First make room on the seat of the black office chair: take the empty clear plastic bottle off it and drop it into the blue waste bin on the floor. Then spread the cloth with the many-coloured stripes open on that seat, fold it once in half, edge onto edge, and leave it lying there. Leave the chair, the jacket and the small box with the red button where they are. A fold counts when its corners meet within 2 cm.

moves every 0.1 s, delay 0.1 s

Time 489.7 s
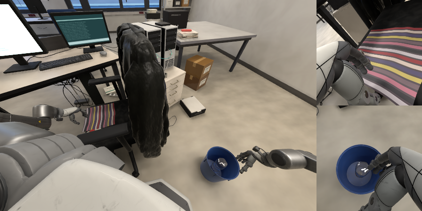C546 R618677301454586477553547571091t510497634i525605636m507605636r489605632e644567228 L351666375509600503461506408053t513484634i525415635m506415635r489414631e355557294

L499493502526522501500e502515503
L498489504526518502500e502515502
L497488504525515503500e502516500
L496488504523511504500e502512502
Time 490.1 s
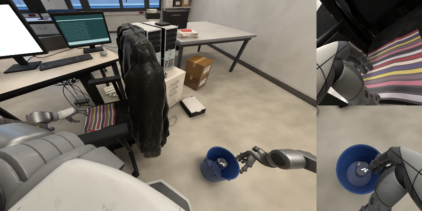C546 R618677301454586477553547571091t510497634i525605636m507605636r489605632e644567229 L351664377514594531435533431053t513484634i525415636m507414635r489414631e355563295

L497489503519508503500e502510502
L498491502514505503500e501507501
L499495501508503502500e501505501
hold
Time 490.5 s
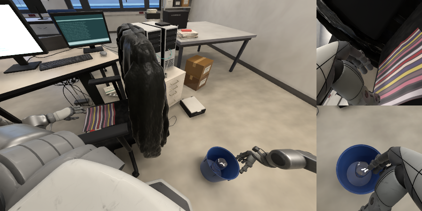C546 R618677301454586477553547571091t510497634i525605636m507605636r489605632e644567229 L349658380517580557424547456053t513484634i525415636m507414635r489414631e356568295

hold
hold
L501506501t500502500i500499500m500499500r500499500
L502515503t499504500i500496500m500496500r500496500
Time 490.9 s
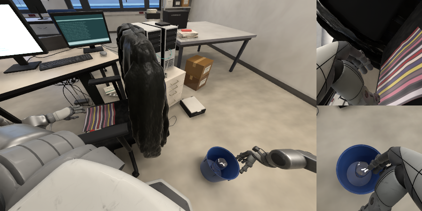C546 R618677301454586477553547571091t510497634i525605636m507605636r489605632e644567229 L349657381517578560423548459053t513484634i525415636m507414635r489414631e356568295

L502522504500499500500
L503526503
L503527503
L503525503
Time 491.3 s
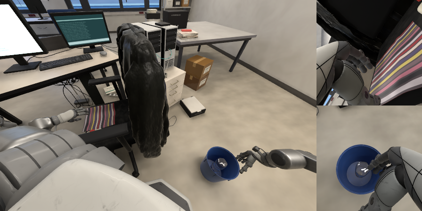C546 R618677301454586477553547571091t510497634i525605636m507605636r489605632e644567229 L350665382517578560423549459060t512487634i525411636m507411635r489410631e359579296

L505522503
L507517502
L508512502
L509506502
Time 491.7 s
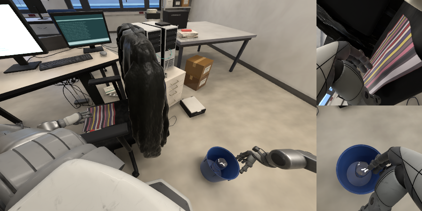C546 R618677301454586477553547571091t510497634i525605636m507605636r489605632e644567228 L352676384517578560423549459061t512488634i525411636m507411635r489410631e364592298

L508503502
L507501501
L506500501
L505499500t501495500
